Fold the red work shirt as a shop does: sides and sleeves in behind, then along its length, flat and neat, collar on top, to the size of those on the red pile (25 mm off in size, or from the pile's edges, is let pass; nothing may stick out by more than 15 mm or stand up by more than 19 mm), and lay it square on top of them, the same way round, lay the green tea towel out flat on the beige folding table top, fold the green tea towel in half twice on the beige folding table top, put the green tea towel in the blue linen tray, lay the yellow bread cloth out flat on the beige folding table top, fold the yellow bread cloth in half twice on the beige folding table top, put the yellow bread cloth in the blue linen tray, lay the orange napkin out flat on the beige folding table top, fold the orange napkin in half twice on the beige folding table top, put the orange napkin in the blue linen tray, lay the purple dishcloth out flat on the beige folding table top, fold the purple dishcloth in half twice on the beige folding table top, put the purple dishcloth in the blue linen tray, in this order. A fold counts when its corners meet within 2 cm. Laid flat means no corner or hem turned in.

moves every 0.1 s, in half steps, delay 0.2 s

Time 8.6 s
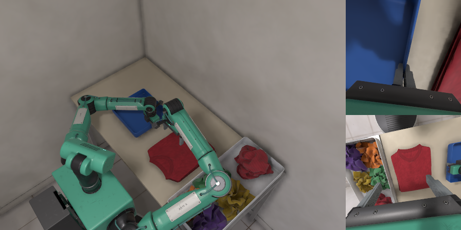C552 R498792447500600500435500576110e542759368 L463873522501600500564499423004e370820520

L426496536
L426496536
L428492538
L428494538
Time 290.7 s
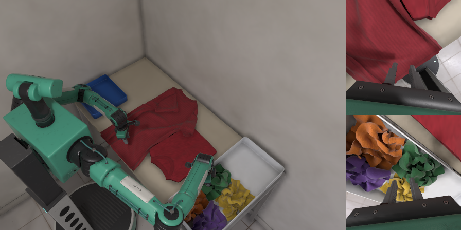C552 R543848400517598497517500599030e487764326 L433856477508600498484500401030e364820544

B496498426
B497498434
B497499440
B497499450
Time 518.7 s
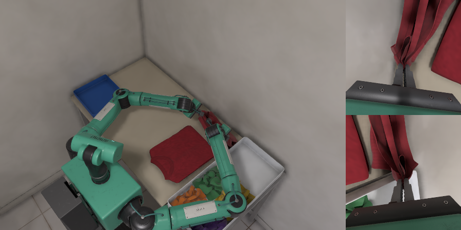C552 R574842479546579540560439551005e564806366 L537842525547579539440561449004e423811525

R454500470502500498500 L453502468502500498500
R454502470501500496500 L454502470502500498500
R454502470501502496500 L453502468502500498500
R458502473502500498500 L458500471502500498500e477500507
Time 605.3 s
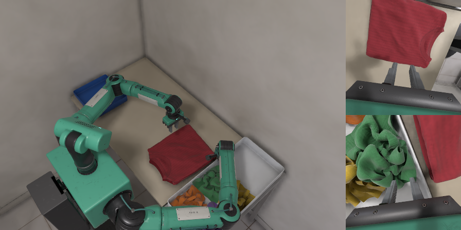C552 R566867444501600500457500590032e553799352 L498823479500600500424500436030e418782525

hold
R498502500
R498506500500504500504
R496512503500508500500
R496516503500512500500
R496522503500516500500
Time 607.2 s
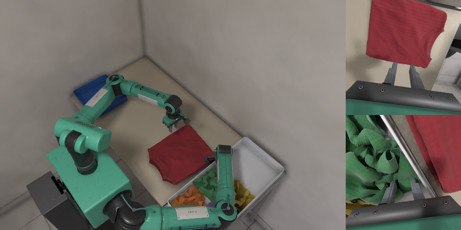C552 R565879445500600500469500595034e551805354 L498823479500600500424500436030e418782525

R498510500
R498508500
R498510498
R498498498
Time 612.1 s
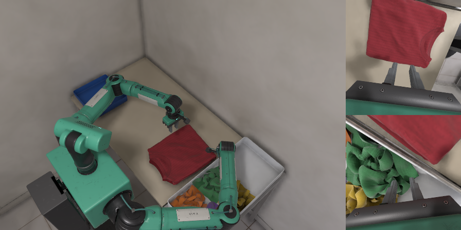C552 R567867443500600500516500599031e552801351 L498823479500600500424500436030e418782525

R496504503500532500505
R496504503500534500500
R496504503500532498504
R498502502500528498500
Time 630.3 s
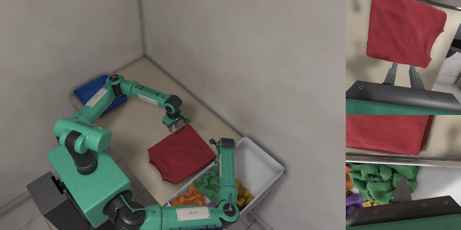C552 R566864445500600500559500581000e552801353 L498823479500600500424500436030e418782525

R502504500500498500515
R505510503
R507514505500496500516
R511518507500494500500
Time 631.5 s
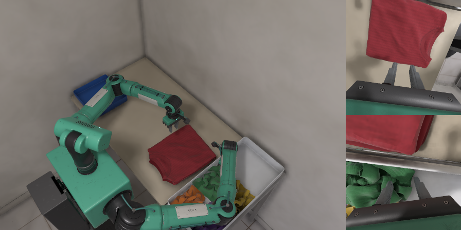C552 R572876448500600500552500585052e550806359 L498823479500600500424500436030e418782525

R498520498
R498512498
R498508498
hold
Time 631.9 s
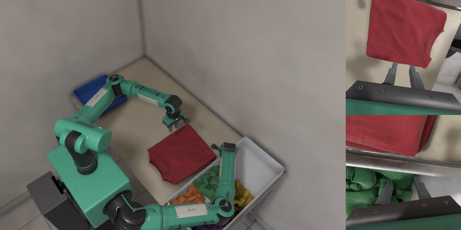C552 R572881448500600500553500585052e549808359 L498823479500600500424500436030e418782525

hold
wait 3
R498498500500498500493
hold
hold
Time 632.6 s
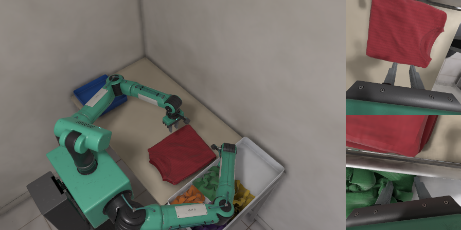C552 R572881448500600500552500585052e549808359 L498823479500600500424500435030e418782525

hold
R498498498502500498494
hold
R498500498
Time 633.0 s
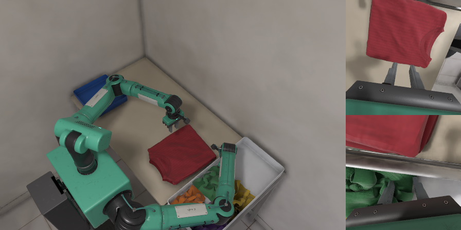C552 R572881448500600500552500586039e549808359 L498823479500600500424500436030e418782525

hold
R498500500500500500493
hold
hold
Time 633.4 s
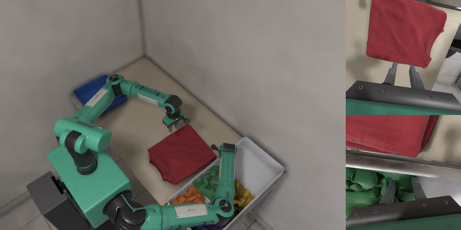C552 R572881448500600500552500586032e549808359 L498823479500600500424500436030e418782525

hold
R498498498500500500494
hold
hold
hold
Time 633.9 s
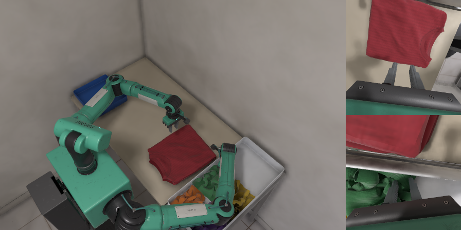C552 R572881448500600500552500586026e549808359 L498823479500600500424500435030e418782525

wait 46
R500500500500500500493
hold
R498498498
hold
R498500498500500500494
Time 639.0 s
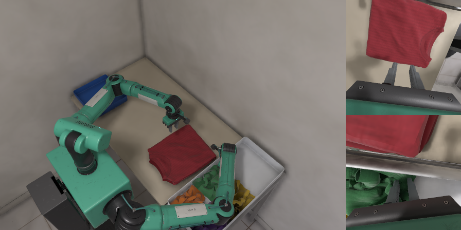C552 R572881448500600500552500586019e549808359 L498823479500600500424500436030e418782525

hold
hold
hold
hold
hold
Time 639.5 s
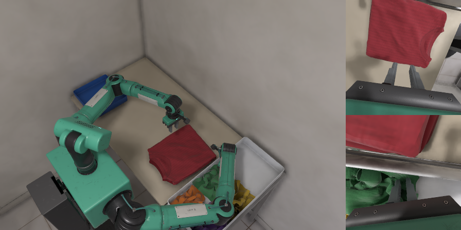C552 R572881448500600500552500586013e549808359 L498823479500600500424500436030e418782525

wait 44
R498498500500500500495
hold
R498498500502500500497
hold
R500500498500500500508
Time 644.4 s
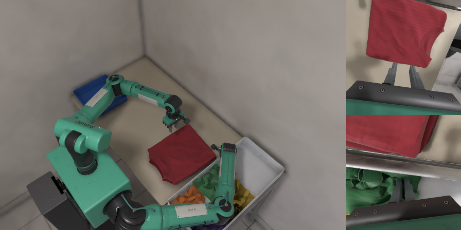C552 R572881448500600500552500586000e549808359 L498823479500600500424500436030e418782525

hold
hold
hold
R498498498500500498495
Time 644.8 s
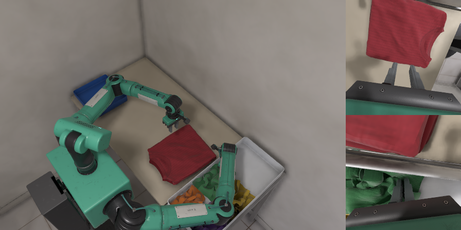C552 R572881448500600500552500586006e549808359 L498823479500600500424500436030e418782525

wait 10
R500500498
hold
hold
R498494498500500500514
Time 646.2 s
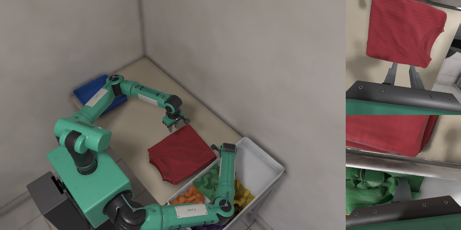C552 R572881448500600500552500586000e549808359 L498823479500600500424500436030e418782525

R498486500500500500509
R498472498
R495460497500500500510
R491450491
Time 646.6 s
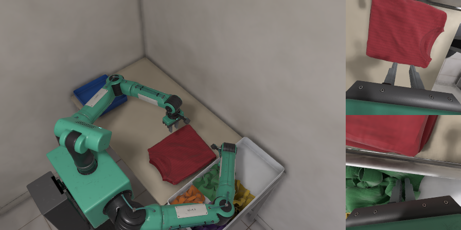C552 R572879448500600500552500586008e549807359 L498823479500600500424500435030e418782525

R486446488500502500519
R479448483500512500500
R475452479500522500512
R468460474500528500500
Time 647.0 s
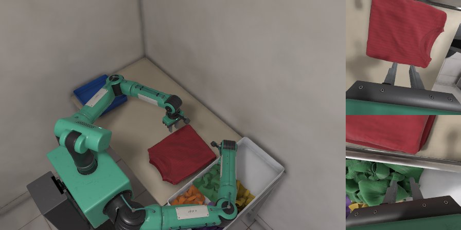C552 R569869446500600500555500584030e551802354 L498823479500600500424500436030e418782525

R461470469500528500508
R457480464500522500500
R457488464500512502504
R461496467
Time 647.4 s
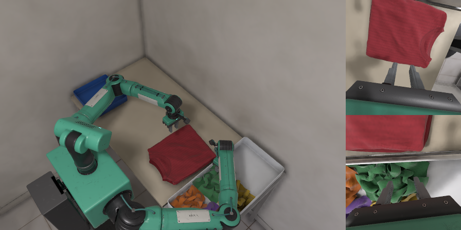C552 R563863441501600500568499573050e553801349 L498823479500600500424500436030e418782525

R466504474
R475506481
R484504488
R491500495
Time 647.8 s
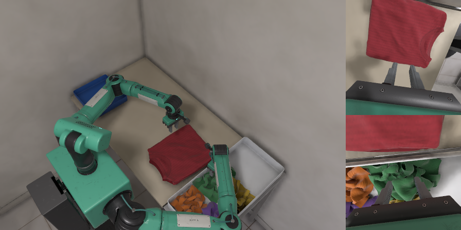C552 R555863434500600500571500571054e553801341 L498823479500600500424500435030e418782525

R496498499500500500504
hold
R498498498500500500497
hold
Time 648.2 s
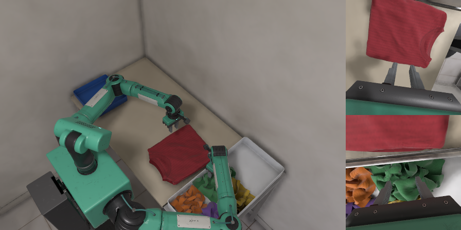C552 R555863433500600500571500571058e553802340 L498823479500600500424500435030e418782525

hold
hold
R499502504500502498500
R499506510
R501514520500504500500
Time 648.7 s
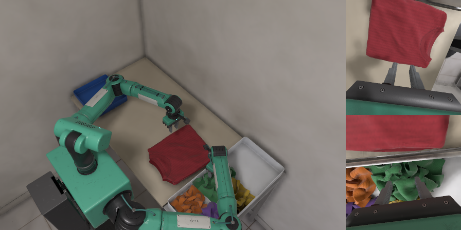C552 R555863433500600500571500571055e553802340 L498823479500600500424500436030e418782525

R504520526500506500496
R501526524500506500500
R500528518500506500500
R499528508
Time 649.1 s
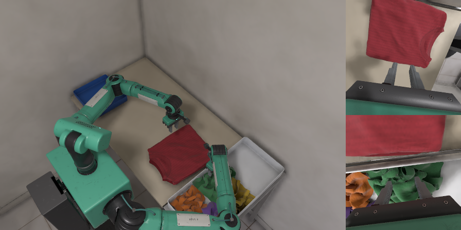C552 R555867438500600500573500568051e552804345 L498823479500600500424500436030e418782525

R498526502
R498526498
R498524498
R498522500
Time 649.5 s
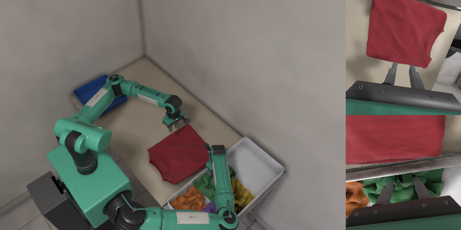C552 R555873440500600500574500567051e551807347 L498823479500600500424500436030e418782525

R498520500
R498514500
R498508498
hold
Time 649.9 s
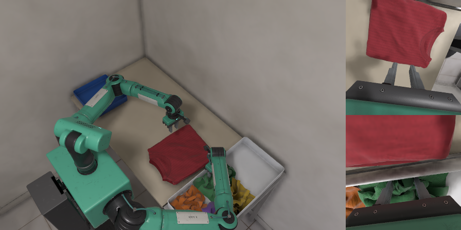C552 R555878440500600500574500567051e550809347 L498823479500600500424500436030e418782525

hold
hold
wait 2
R500498500500500500490
R500498500500500500490
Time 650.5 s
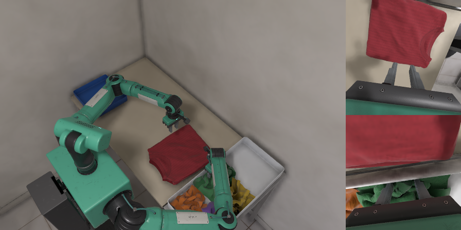C552 R555879440500600500574500567051e550809347 L498823479500600500424500436030e418782525

R498498500500500500490
R498498498500500500490
R498498498500500500490
R498498498500500500490
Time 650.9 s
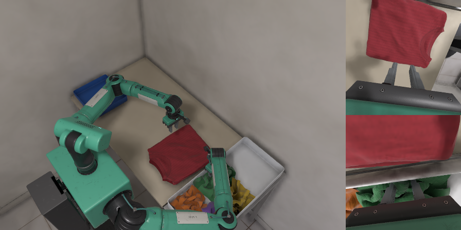C552 R556879440500600500574500567031e550809348 L498823479500600500424500436030e418782525

R498498500500500500490
R498498500500500500490
R498498498500500498492
R498498498500500498494
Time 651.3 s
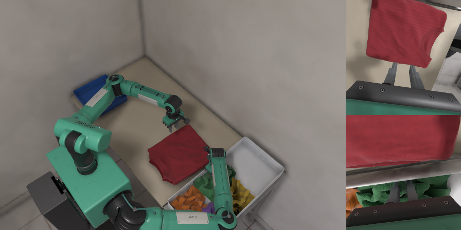C552 R556879440500600500574500567012e550809348 L498823479500600500424500436030e418782525

hold
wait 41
R498496500 L498496498
R498490500e499494504 L498490498e502492500
R498478498e499482504 L498478498e502480500
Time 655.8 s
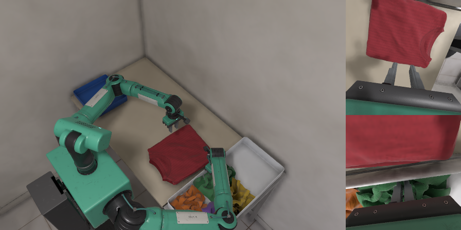C552 R556879440500600500574500567005e550809348 L498823479500600500424500436030e418782525

R498466498e499468504 L498466500e502470500
R498456498e499460504 L498456498e502462500
R498448500e501456504 L498448498e502456500
R498448500e501458504 L498448498e504456499
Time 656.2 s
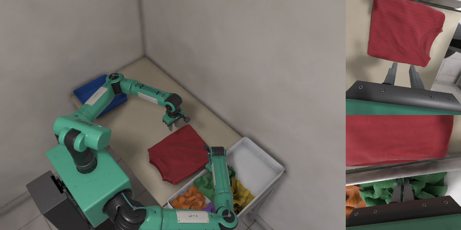C552 R556874440500600500574500567004e550803347 L498818479500600500424500436030e418776525

R498452498e501460504 L498454500e502460500
R498460498e499462504 L498460500e502464500
R498460500e499462504 L498458500e502462500
R498460500e499462506 L496460499e502462500
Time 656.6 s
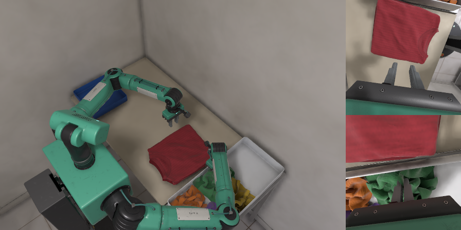C552 R556864440500600500574500567004e551794347 L498808479500600500424500436030e418767525

R498460498e499464504 L496462499e502464500
R498458498e499462504 L498458498e502464498
R498458498e499460504 L498458498e504462497
R498456500e499460506 L498456498e502460500
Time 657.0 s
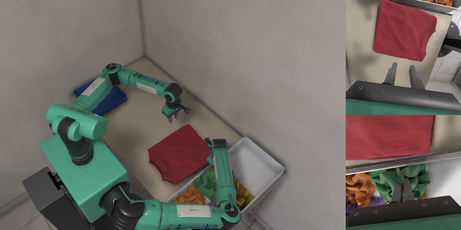C552 R556856440500600500574500567004e551785347 L498800479500600500424500436030e418759525

R498458500e499462506 L498460498e502460500
R498456500e499462504 L498458500e502460500
R498456498e499460504 L498456500e502462500
R498456498e499458504 L498456498e502460500
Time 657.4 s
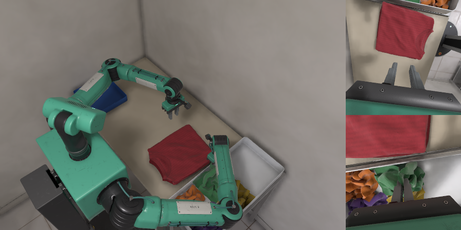C552 R556848440500600500574500567004e551779347 L498792479500600500424500436030e418752525

R498456498e499458506 L496458499e502460500
R498458500e499460506 L496458499e502460500
R498458500e499462506 L498458500e502462500
R498458498e499462504 L498458498e504462497
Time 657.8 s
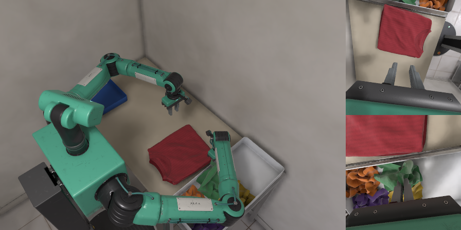C552 R556838440500600500574500567004e551768347 L498782479500600500424500436030e418741525

R498460498e499462504 L498462498e502462498
R498468498e497464506 L498468498e502466500
R496480501 L498480498
hold
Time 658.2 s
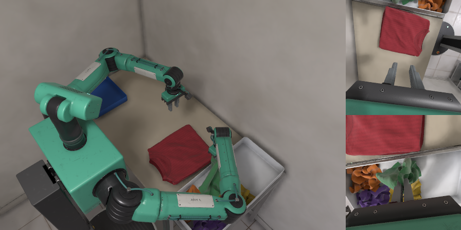C552 R556830440500600500574500567004e550760347 L498774479500600500424500436030e418733525

R498498498
L498496500
hold
hold
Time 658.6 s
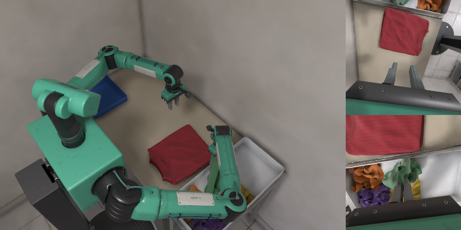C552 R555829440500600500574500567004e550759348 L498773479500600500424500435030e418733524

hold
hold
hold
hold
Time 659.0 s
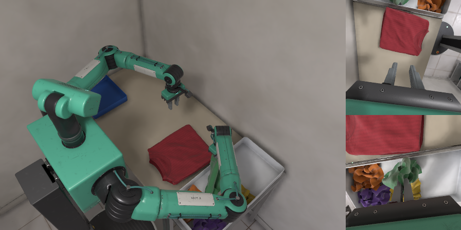C552 R555829439500600500574500567004e550759347 L498773479500600500424500436030e418733525

hold
hold
hold
hold
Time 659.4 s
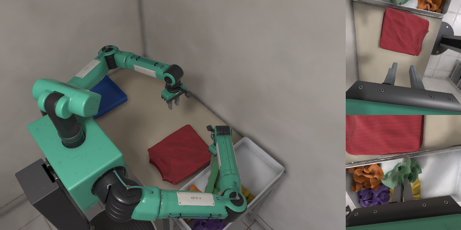C552 R556829440500600500574500567004e550759347 L498773479500600500424500435030e418733525

hold
hold
hold
hold
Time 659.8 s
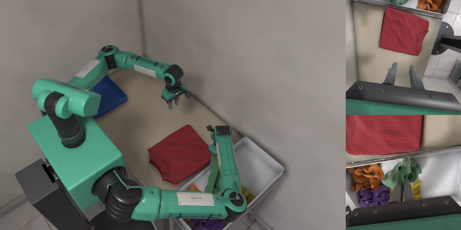C552 R556829440500600500574500567004e550759347 L498773479500600500424500436030e418733525

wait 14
R498488500500496498500 L494502501500498498500
R498476498499494496500 L488506504497496496505
R496456499499488492500 L479512509497490492500
R494440497496482488500 L469516512495486491500
R494422497494476485500 L462522515494484489500
R494414497494474483500 L460528518492482485500
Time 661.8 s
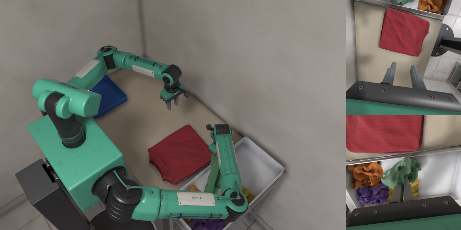C552 R556825439503600499571498570004e551757347 L496774480503600499426501433035e415734526

R495410497495472480500 L460530520492480485500
R497408496495472480500 L460530520492478485503
R497408494493472481500 L460528518492480485500e423520513
R497406496493472481500 L458530518492480485503
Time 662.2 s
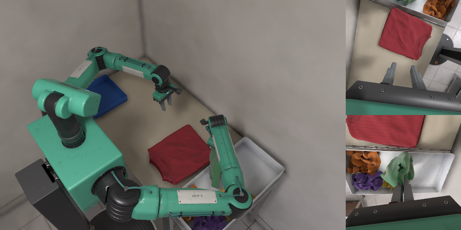C552 R555805439518598498554492584004e554745347 L488781484514599494437505422035e397741531

R495408497493472481500 L456530520492480485500
R495410497494472483500 L458530520492480485500
R495410497494472483500 L460528518492480485500
R495410497493472481500 L460528516492480485504
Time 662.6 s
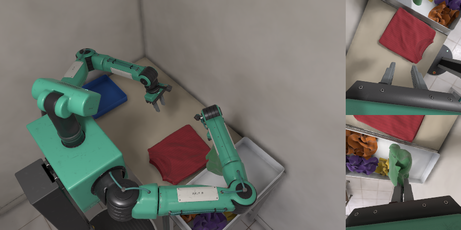C552 R554788438530595498537490592004e555737348 L481786488525597492448506415039e383744532

R495408495493472481500 L460528518492480485500
R495408495493472481500 L460528518494480485500
R497408494495472480500 L460528518494480485500
R497410494495472480500e497438492 L462528515492480485504
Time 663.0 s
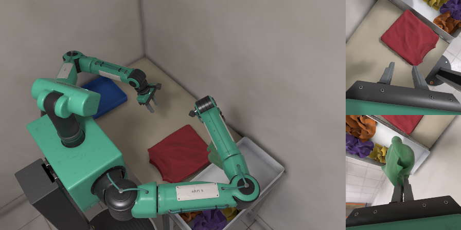C552 R554770438543590502516491598004e556727348 L472793492536593491462506408043e366747532

R497410494494472483500 L462530517492480485500
R495410495493472481500 L462530517492478485500
R488418504493472481500e494446497 L462526515492480485500
R482430513496472482500e488434504 L465524513492480485504
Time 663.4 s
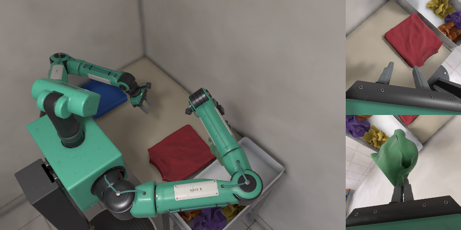C552 R553748437555583509491495599003e555712345 L463800497549587493479504402047e346748527

R473444526498472486500 L469520512496482484500
R463456539503474490500 L471518508500484484500
R451472555505474491500 L475516505502486484500
R442484564507474493500 L476514503504486485504
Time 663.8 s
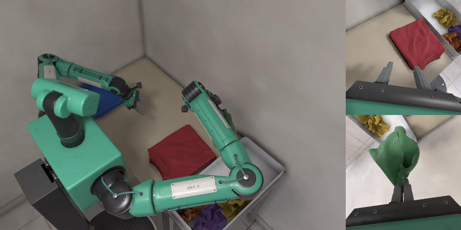C552 R549735441561577519471500596003e553702348 L456805500559581496493501400051e334745523

R435490571507472493500 L478512501504486485500
R433494572507474493500 L480510499504486483500
R433494574507474493500 L480508501504484483500
R433494574507472495500 L480508499504486483503
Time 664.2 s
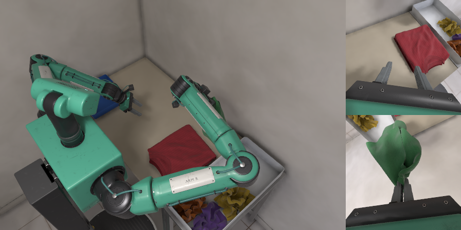C552 R537732456560572534453498588003e551700359 L452808501568573505503503400055e327743520

R434492576507472495500 L480508501504486483500
R434492576509474493500 L480508501504486483500
R435494573509474493500 L480508501504486483500
R433494572507472493500 L478510499504486483504
